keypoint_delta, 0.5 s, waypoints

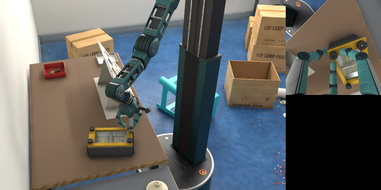R -60 1018 1163, 0 100 -1, -77 0 -64, 40, tips 0 -29 152, 25 14 153, -24 14 152. Base. Camera 1117, 0 58 81, 100 0 0

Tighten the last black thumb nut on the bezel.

R501500499436499520562499481t500500500i500500500m500500500 B500500500
